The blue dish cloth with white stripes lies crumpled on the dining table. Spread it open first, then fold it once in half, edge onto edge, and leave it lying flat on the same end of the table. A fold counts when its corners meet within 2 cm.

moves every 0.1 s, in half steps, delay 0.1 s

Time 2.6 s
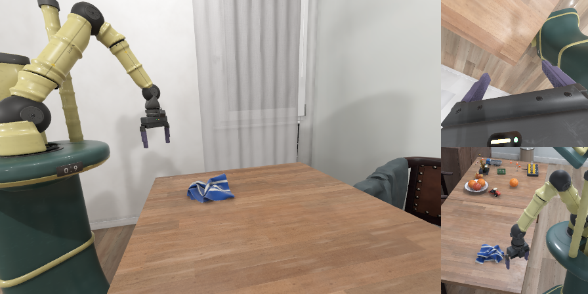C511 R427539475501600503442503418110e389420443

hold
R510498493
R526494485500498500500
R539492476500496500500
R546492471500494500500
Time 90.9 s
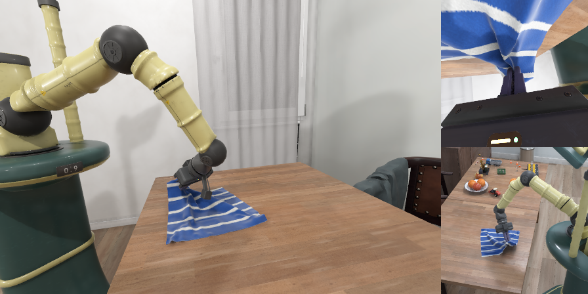C511 R464568414450564559425502434003e448467371

R488516508
R487516506500500500519
R491512504
R495506503502500499538
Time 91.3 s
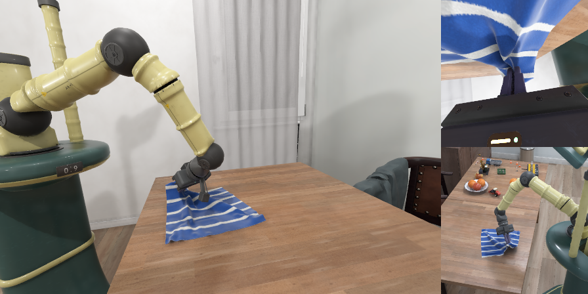C511 R462571415450564558425502433010e448468371

R498500501
R503492498500500500510
R510480493
R515474490
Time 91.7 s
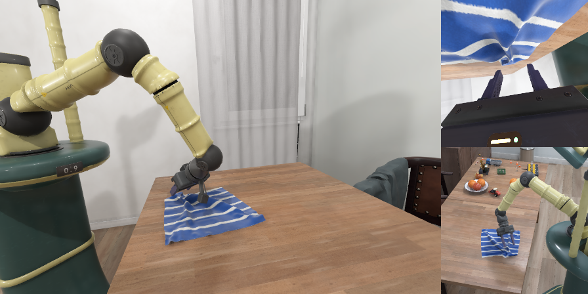C511 R462571415450564559425503434052e448468371

R512482492
R503492498
hold
hold
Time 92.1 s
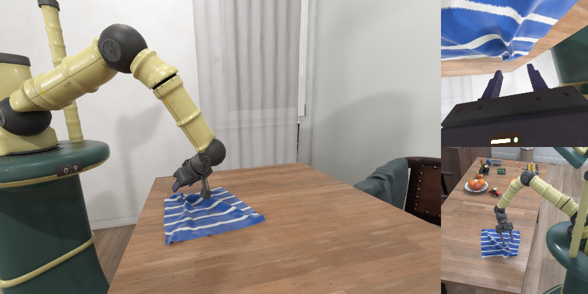C511 R464568414450564559425503433052e448466370

R502498496497494495500
R505494494494488492500
R505492494492484488500
R504492492493482486500
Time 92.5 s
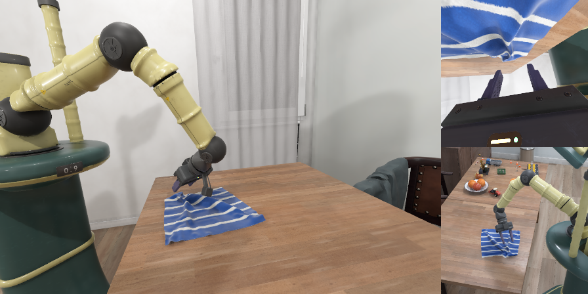C511 R464567413450566555428504430052e447464372

R503492491493480486500
R505492489490480485500
R506492491490478485500
R506490491490478485500
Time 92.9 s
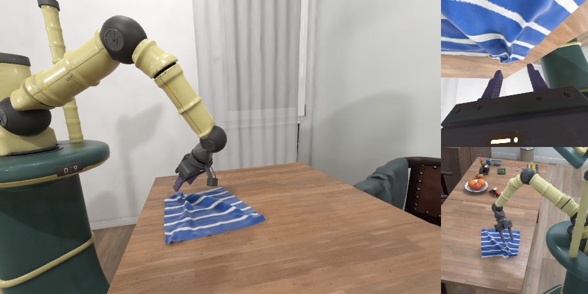C511 R465565412450574545438506422052e446459377

R505492489490478482500
R506492491489476481500
R506494491488474482500
R504496492488474482500
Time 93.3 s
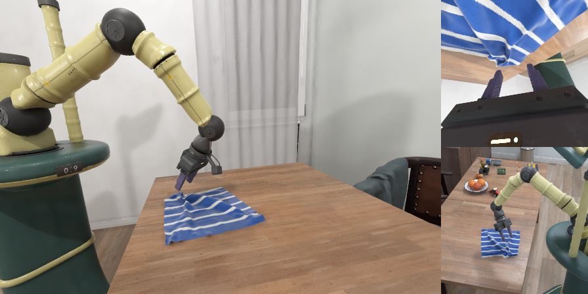C511 R467563410454584529455506411052e444453383

R503498491492472481500
R500500493496470483500
R501500494500470486500
R502502496503468486500
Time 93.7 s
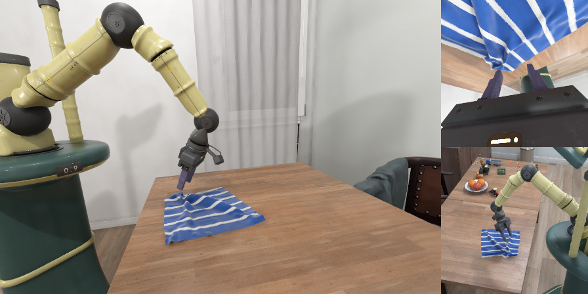C511 R467562408461591514476504403052e442448388

R502500496504468485500
R501500497504468485500
R499500496503468486500
R501500497503468486500
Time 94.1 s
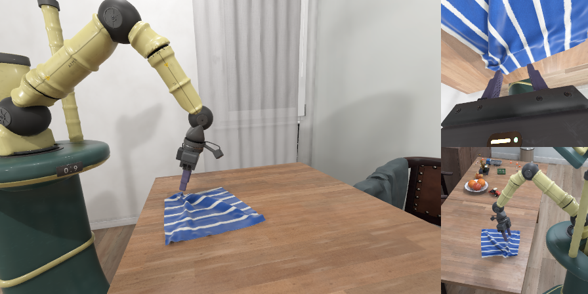C511 R467563408469595508500508400052e440444389

R499500498503470486500
R499500498503470486500
R499500498504470488500
R499500498504470488500
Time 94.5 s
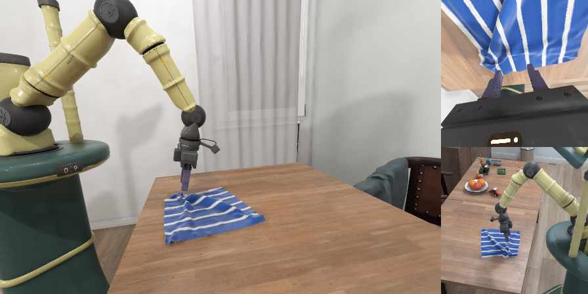C511 R466563408478597503525508403052e437441390

R496500498504472488500
R497500499502474489500
R497500499502474489500
R498500501502476489500
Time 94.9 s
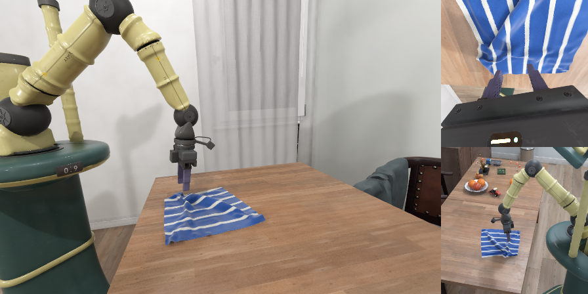C511 R466563408486599501546507411052e435438390

R496500501502478489500
R496498501502478489500
R497498502503480491500
R497500502503482493500
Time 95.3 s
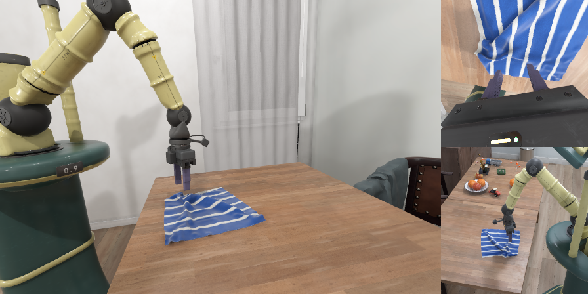C511 R465563408494600501561504421052e433436390

R498500501499490496500
R498500501499496498500
hold
hold
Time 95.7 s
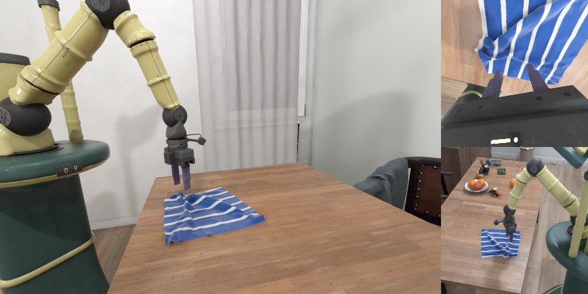C511 R464563408498600501568502427052e433435391

R488504511500500500490
R475508524500500500477
R466514532
R463522535500500500485
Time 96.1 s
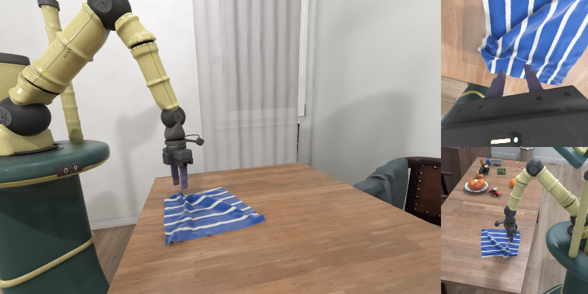C511 R461564411498600501568502427030e433435394

R465526534
R468530534500500500493
R470532530
R474534525500502500494
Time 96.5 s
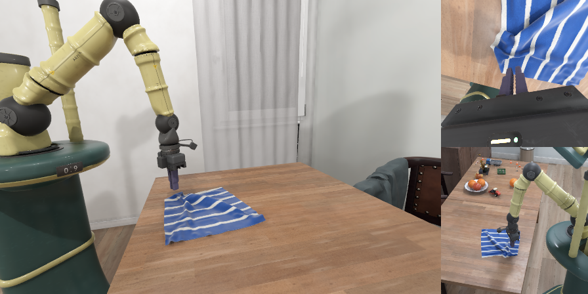C511 R454569419498600501568502427006e434437405

R477536520
R483534514
R491520508
hold
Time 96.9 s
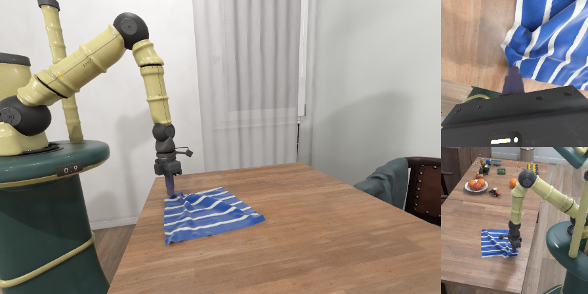C511 R449577423498600501567502426000e436443415

hold
hold
R498502501
R498506501
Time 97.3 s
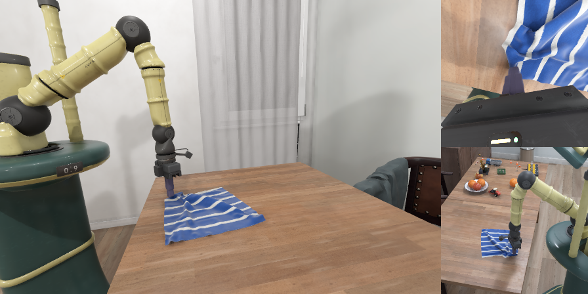C511 R449578424498600501567502426000e436443416

R500510500
R502512499
R500512500
R500510500
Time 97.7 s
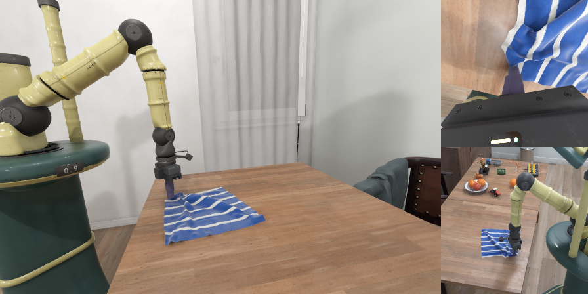C511 R449580424498600501567502426000e437445417

R500510500
R498510501
R498510501
R500500500
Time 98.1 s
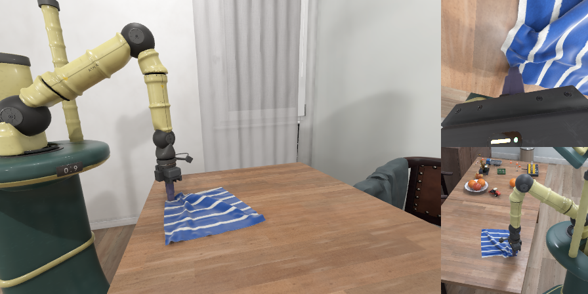C511 R449582424498600501567502426000e438447418

hold
hold
R498500501
hold
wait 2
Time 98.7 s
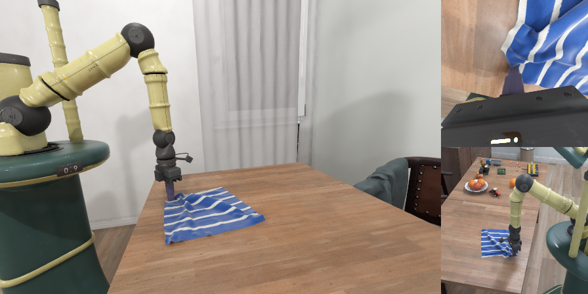C511 R449582424498600501567502426000e438447419

R502500499
R504500495
R505500494
R507500493
R507500493
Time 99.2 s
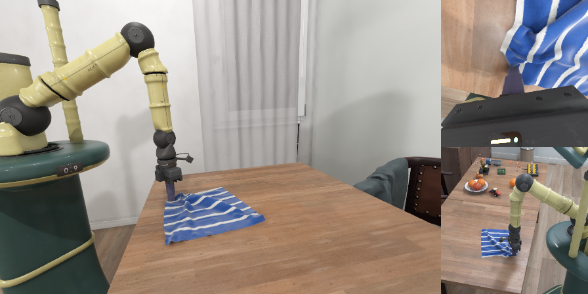C511 R450582423498600501567502426000e439447417

R509502492
R509502492
R509500492
R510500490
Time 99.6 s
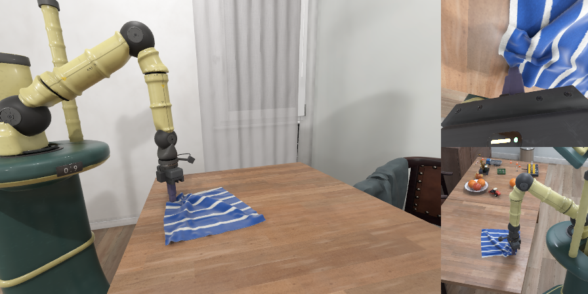C511 R452582421498600501567502426000e439447415

R510502490
R509502492
R507500493
R507500493
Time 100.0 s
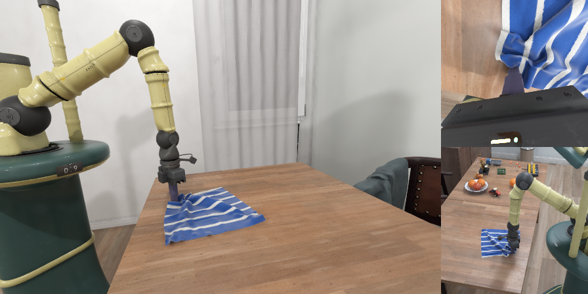C511 R454582419498600501567502426000e440448412

R507502493
R507502493
R507500493
hold
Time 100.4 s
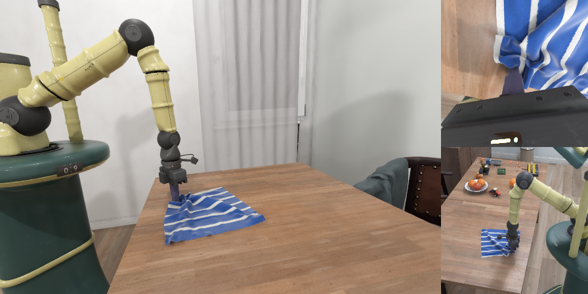C511 R455582418498600501567502426000e441448410

hold
hold
R498486501
R497470499500500500519
R501460497
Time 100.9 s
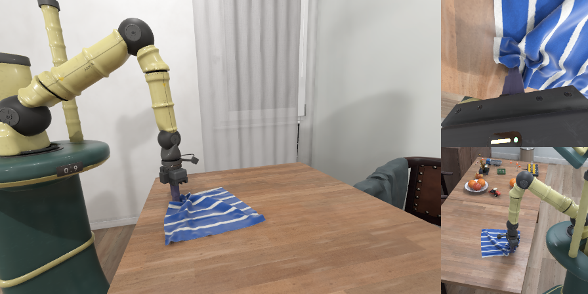C511 R455581417498600501567502426000e440447409

R506456491500498500537
R513458484
R518466480500500500511
R523476477
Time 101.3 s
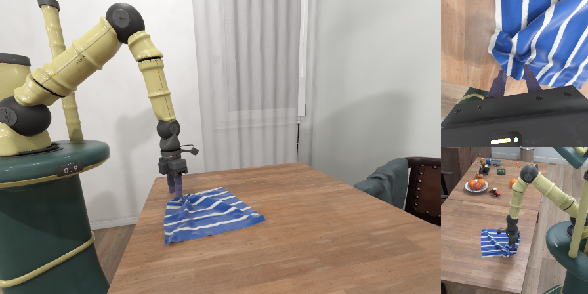C511 R456572415498600501568502427037e436440403

R524484479
R514492485
hold
hold
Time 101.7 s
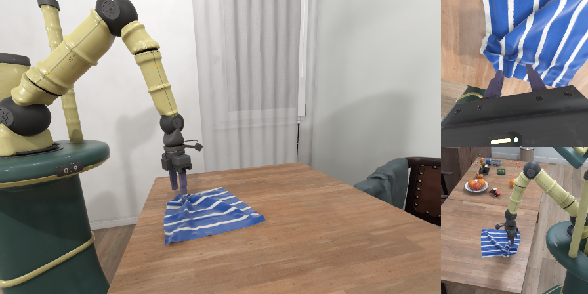C511 R461568411498600501568502427048e435438396

hold
R506516498500494500503
R511534498500488500500
R515542497501486502500
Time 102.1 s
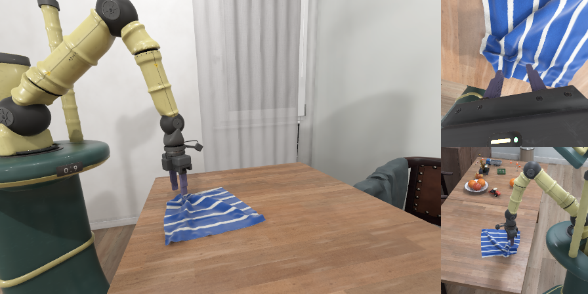C511 R461569411498600501569502428048e436439396

R513538498500486500500
R508522497502492499497
hold
R500500500500500500500
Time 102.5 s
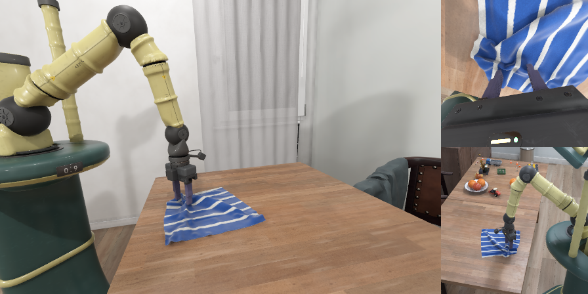C511 R464577410497600502575503434047e441446396

hold
hold
hold
hold
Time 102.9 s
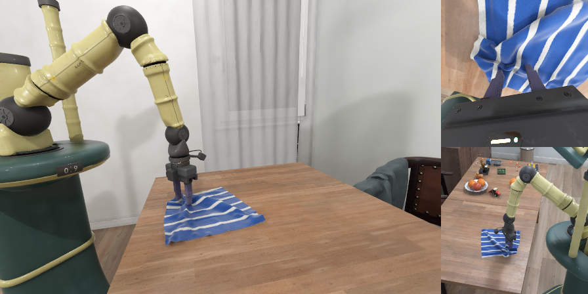C511 R464577410497600502575503434046e441446396

R500504500
R501508497
R501510497
R500510500
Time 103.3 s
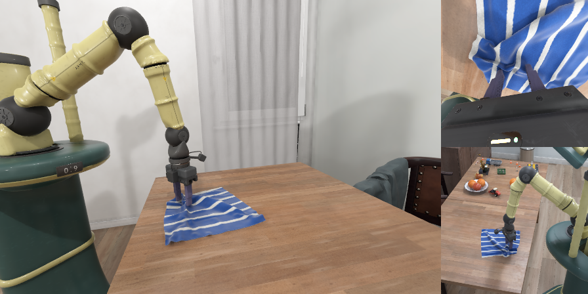C511 R464578410497600501575503434046e441447396

R498510501
R500512500
R500512500
R500510500
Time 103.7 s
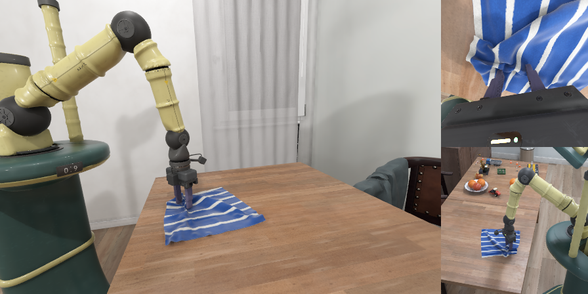C511 R464581410497600502575503434046e443449397

R500510500
R499512498
R500500500
hold
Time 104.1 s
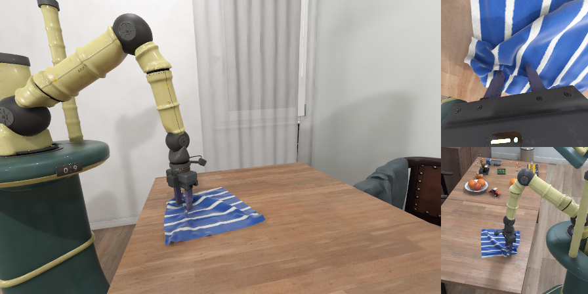C511 R464582410497600502575503434046e444450397

R500500500
hold
hold
hold
hold
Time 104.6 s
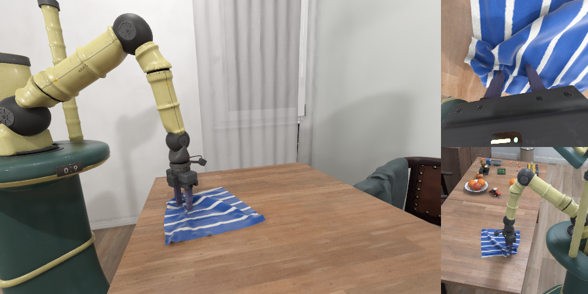C511 R464582410497600502575503434046e443450397

R500502500
R500502500500500500492
R500504500
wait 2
R500504500499500498494
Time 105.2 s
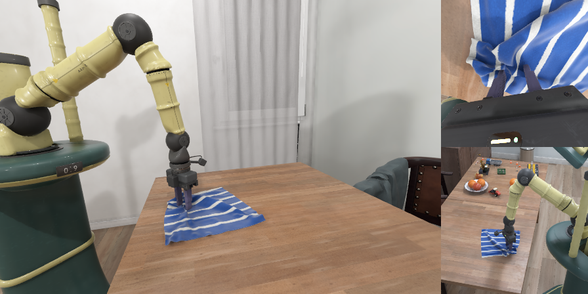C511 R464582410497600502575503434038e444450397

hold
R499504498500500500493
hold
R501504497498500501493
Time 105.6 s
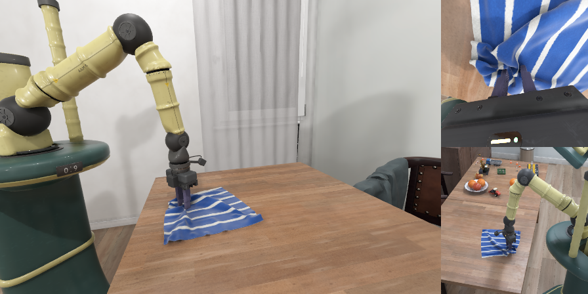C511 R464582410498600502575503434026e443450397

hold
R500504500500500500493
hold
R500504500500500500495
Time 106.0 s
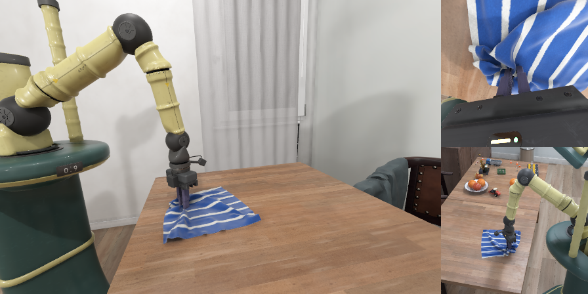C511 R464582410497600502575503434013e443450397

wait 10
R500506500
hold
R500504500
hold
hold
hold
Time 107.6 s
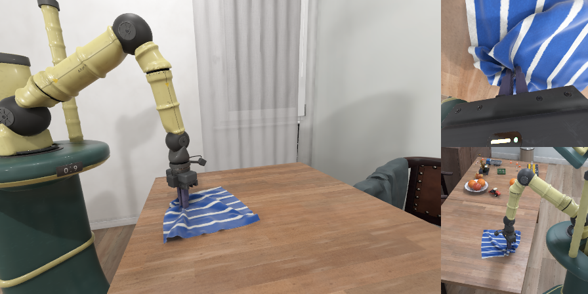C511 R464582410497600502575503434007e443450397

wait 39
R498492501
R497478502
R495468503499500498495
R492462503
R493456504
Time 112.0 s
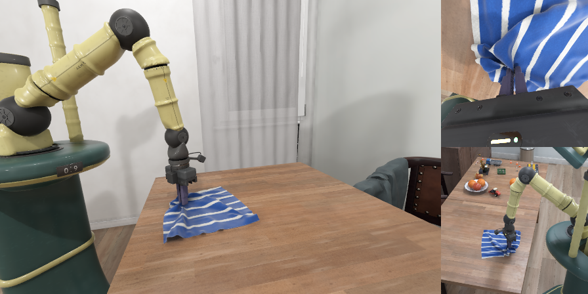C511 R463578410498600502575503434003e441446397

R495454503
R495456503
R495460503
R497464502
